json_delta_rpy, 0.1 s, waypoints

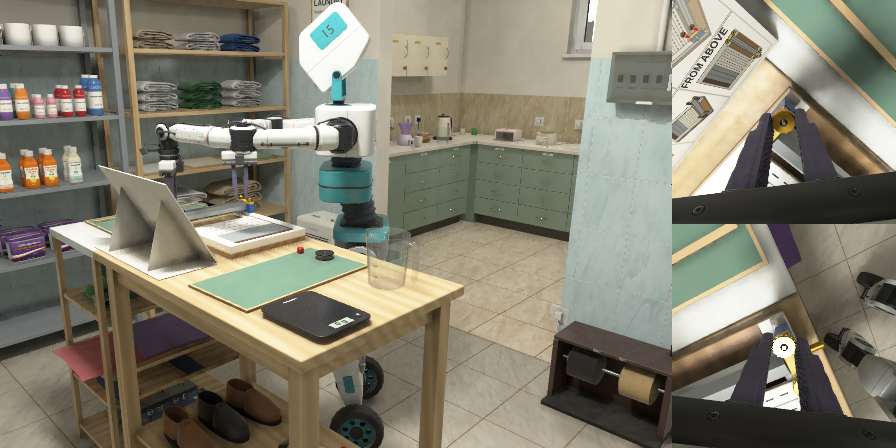R 436 29 104, -1 0 -100, -96 -27 1, 25. L 622 244 104, 0 0 -100, 16 -99 0, 25. Base. Camera -92 2108 572, 8 -96 -26, -100 -8 1

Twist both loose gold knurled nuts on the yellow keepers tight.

{"right": {"position": {"x": 0.7, "y": -0.7, "z": -0.2}, "rotation": {"roll": 0.0, "pitch": 0.0, "yaw": -0.9}, "grip": 0.11}, "left": {"position": {"x": 1.1, "y": 0.5, "z": -0.7}, "rotation": {"roll": -0.1, "pitch": 0.0, "yaw": 0.0}, "grip": 0.12}}
